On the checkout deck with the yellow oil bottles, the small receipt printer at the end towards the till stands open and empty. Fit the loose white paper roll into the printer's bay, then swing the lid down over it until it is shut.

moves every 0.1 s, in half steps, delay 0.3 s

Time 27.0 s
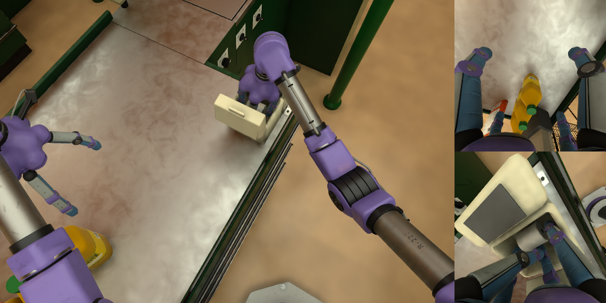C567 R515723391490599506462501408000t500526661i553503693m499537691r453502692 L394663311500600500581500558196t500610679i610500679m500390679r390500679

Ri508500500r492492500
hold
Ri509509500r492505500
Ri508513500r492510500
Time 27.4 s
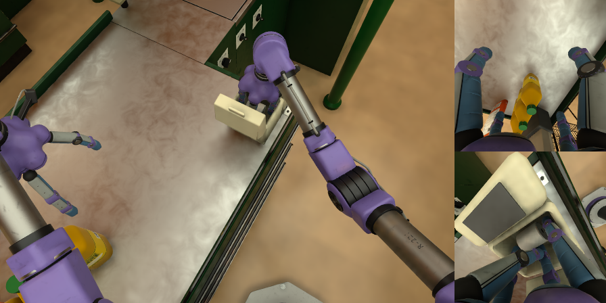C567 R515723391491599505462501408000t500526661i554494693m499537691r453497692 L394663311500600500581500558196t500610679i610500679m500390679r390500679

Ri508513499r492513500
R502480499i508513499r492512500
R505452497i508509499r492502500
R504424499503502505500i508499500r492494501
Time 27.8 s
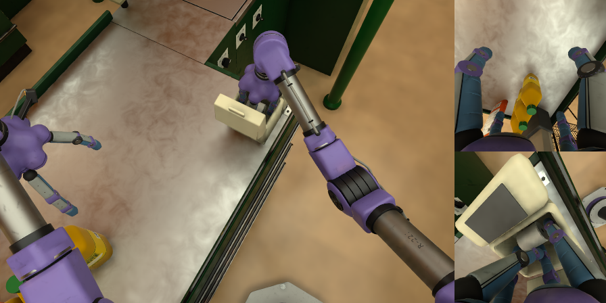C567 R515723391490599505462501408000t500526661i556506693m499536691r453507692 L394663312500600500581500558196t500610679i610500679m500390679r390500679

R505412497502500507500i508492500r492489501
R505416497504500507500i508490500
R503430497504500507500i508491500r492497500
R502458499i508495500r492500500
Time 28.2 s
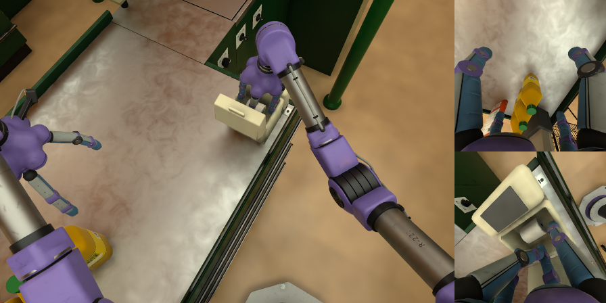C567 R516707390487599508461502408000t500526661i559506693m499536691r446502693 L394663311500600500581500558196t500610679i610500679m500390679r390500679

R502482501499500502500i508498500r492500499
Ri508500499r492500499
Ri508500499r492500499
Rr492500500
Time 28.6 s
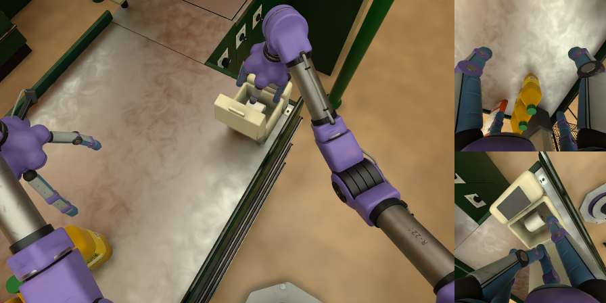C567 R516699390484598509461502408000t500526661i565500693m499536691r437500693 L394663311500600500581500558196t500610679i610500679m500390679r390500679

R499492498501502502500t500499501i473505498r528503497
R497464487505506512500i473506498r526503498
R498432477509510521500i474505498r520503499
R498410468511512528500t500499501i490502498r513501498
